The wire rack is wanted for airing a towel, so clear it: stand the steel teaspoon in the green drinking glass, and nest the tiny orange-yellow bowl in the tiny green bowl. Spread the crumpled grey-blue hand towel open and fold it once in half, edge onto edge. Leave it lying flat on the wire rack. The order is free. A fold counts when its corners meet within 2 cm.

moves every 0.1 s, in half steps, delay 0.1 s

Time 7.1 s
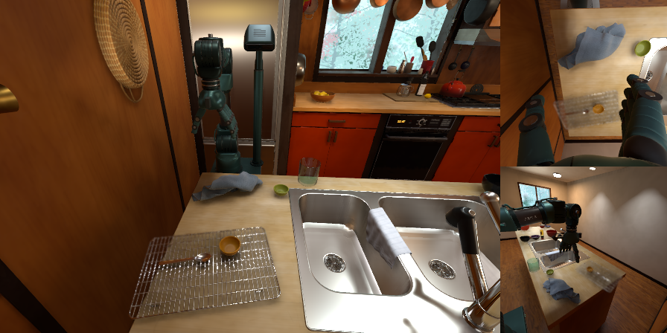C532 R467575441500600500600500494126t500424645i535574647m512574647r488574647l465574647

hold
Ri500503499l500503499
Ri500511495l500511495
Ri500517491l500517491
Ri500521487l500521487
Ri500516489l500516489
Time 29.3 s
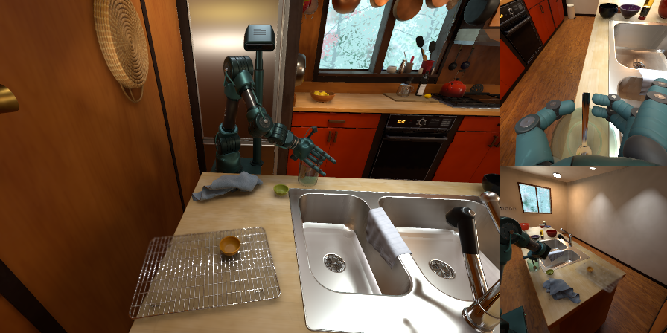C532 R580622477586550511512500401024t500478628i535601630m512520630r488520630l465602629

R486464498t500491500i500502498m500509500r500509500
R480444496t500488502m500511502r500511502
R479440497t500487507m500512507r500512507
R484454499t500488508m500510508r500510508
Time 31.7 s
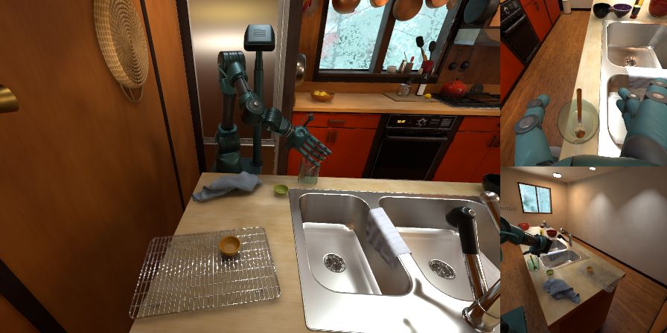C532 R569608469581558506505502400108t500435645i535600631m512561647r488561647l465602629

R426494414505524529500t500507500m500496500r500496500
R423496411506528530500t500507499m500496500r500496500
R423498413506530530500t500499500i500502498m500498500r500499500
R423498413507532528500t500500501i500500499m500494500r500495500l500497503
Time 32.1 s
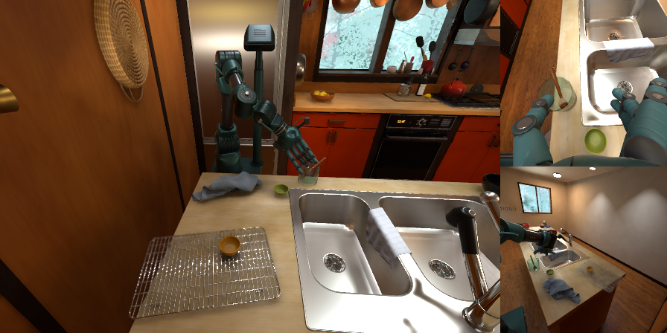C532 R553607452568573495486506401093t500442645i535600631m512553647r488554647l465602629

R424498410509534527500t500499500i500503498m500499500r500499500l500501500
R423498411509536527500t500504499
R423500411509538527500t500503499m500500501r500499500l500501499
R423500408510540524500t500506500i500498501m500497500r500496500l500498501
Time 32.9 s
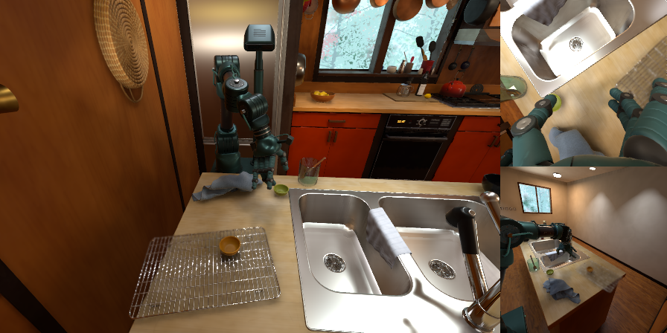C532 R519607414532593481435506424087t500445645i535603629m512550647r488551647l465600632

R424504410512544516500i500501499l500502498
R423506408512546514500
R426516409511546513500
R431530418511542513500
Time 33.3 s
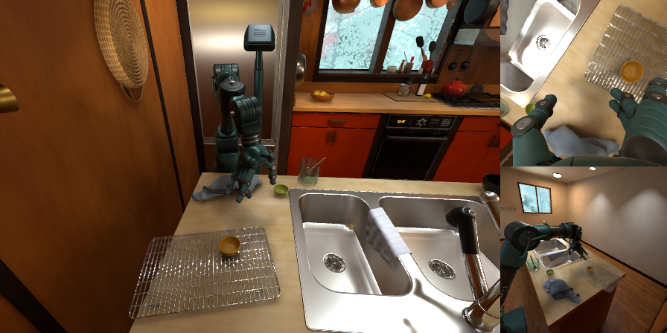C532 R503608396515597482414504450088t500445645i535601631m512551647r488552647l465602629

R435548423510540511500i500502498
R440564429508538507500
R449572438507532505500
R460570451507526505500
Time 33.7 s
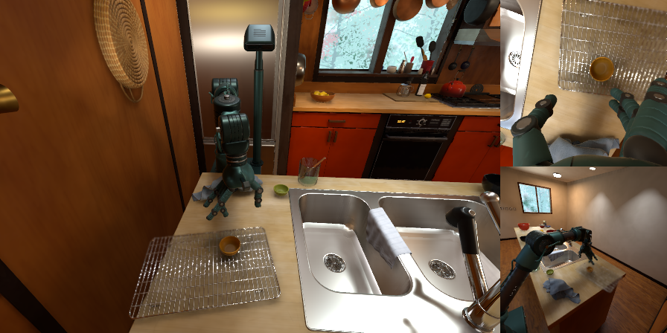C532 R489618380505599487403502476088t500445645i535601631m512551647r488552647l465603629

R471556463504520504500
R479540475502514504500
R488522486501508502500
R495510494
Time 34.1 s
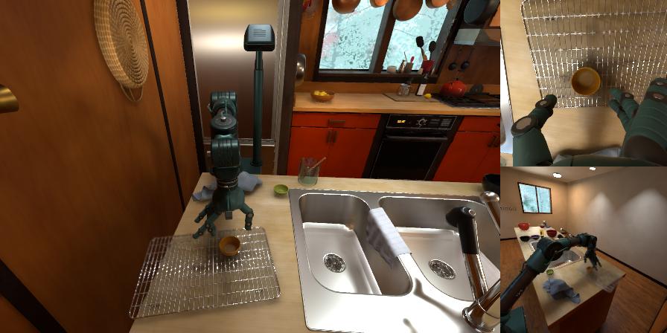C532 R484629373501599490401500489088t500445645i535601631m512551647r488552647l465603629

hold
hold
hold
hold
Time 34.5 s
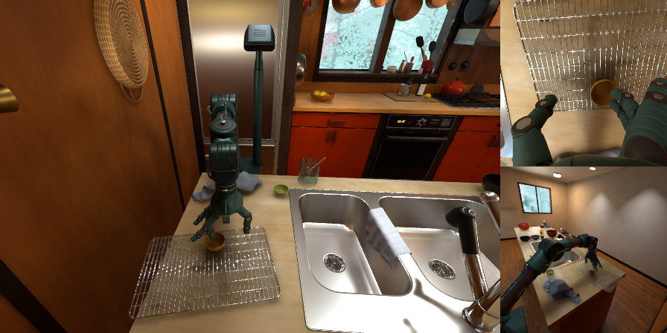C532 R483629373501599490401500489088t500445645i535601631m512551647r488552647l465603629

hold
R490502503500502500500i500502498
R476506505502504499500t500504500i500501499m500498500r500497500l500498502
R455510509503506501500t500502500i500502498m500499500r500499500l500501500
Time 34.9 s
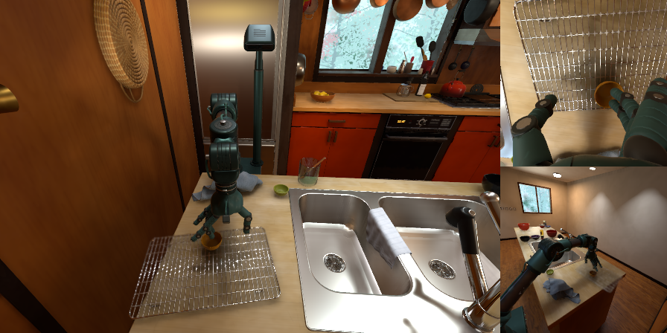C532 R482630373501599490400500490088t500446645i535601631m512551647r488552647l465603629

R444514512504508500500t500502500i500502498r500499500l500499500
R444518512504508500500t500505500i500499500m500497500r500497500l500498502
R451522509503508501500t500500499i500502498m500500499r500499500l500501499
R471526505t500503500i500502498m500497500r500497500l500501499
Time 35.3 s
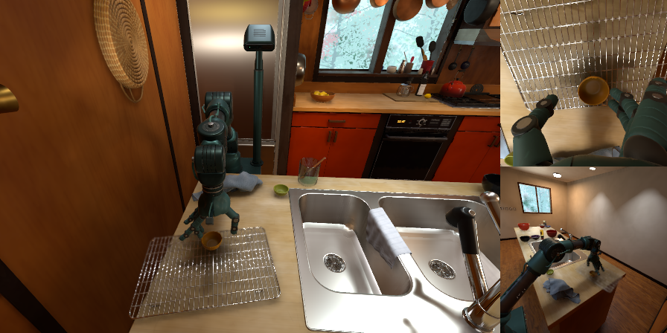C532 R471633376500600493400500496083t500449645i535598633m512549647r488549647l465599632

R487530502500502500500t500499500m500501500r500501500l500503497
R497534499i500504496l500503497
R498534496
R499528498
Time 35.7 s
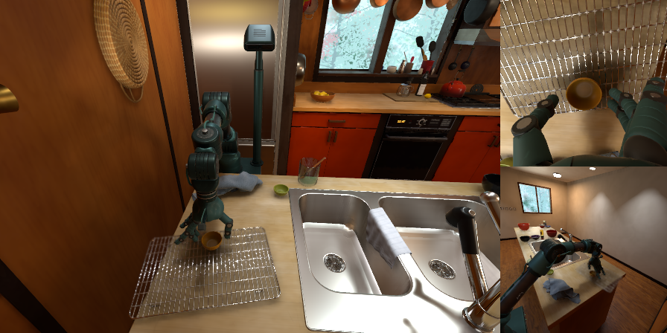C532 R468640376500600493400500497083t500448645i535598633m512549647r488549647l465600632

R500520500i500506494
R500510500
hold
Ri500504496
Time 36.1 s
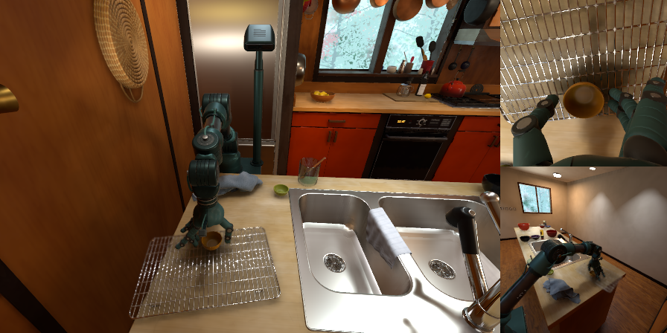C532 R468643376500600493400500497083t500448645i535599632m512550647r488549647l465600632

hold
Rt500502500m500499500r500499500l500503497
R497500499i500504497
R493500499t500505500i500502498m500496500r500496500l500501499
Rt500502500i500504497m500497500r500497500l500503497
Rt500505500m500495500r500495500
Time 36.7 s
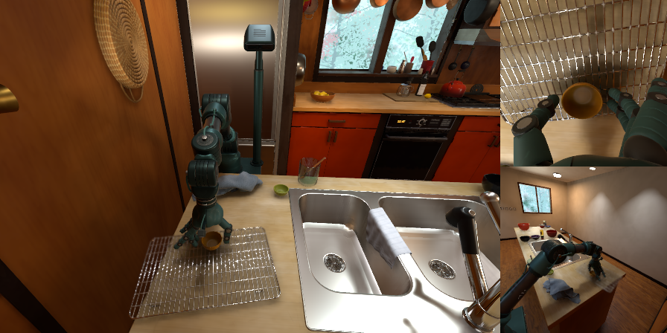C532 R467643375500600493400500497078t500451645i535601631m512547647r488547647l465599633

Rt500508500m500493500r500493500
Rt500510500m500490500r500490500
Rt500509500m500489500r500489500
Rt500507500m500495500r500495500
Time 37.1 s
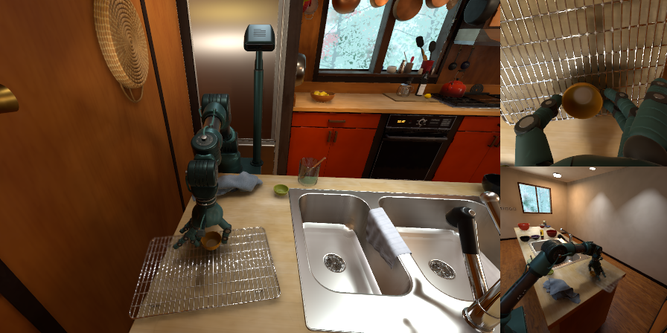C532 R467643375500600493400500497062t500458645i535601631m512538647r488538647l465599632

Rt500499500m500495500r500499500
Rt500502500i500501499m500499500r500498500l500503497
Rt500505499i500499501m500496499r500494499l500501499
R500498500t500509499i500495504m500495499r500492499l500497502
R502490504i500493506r500493499l500495504
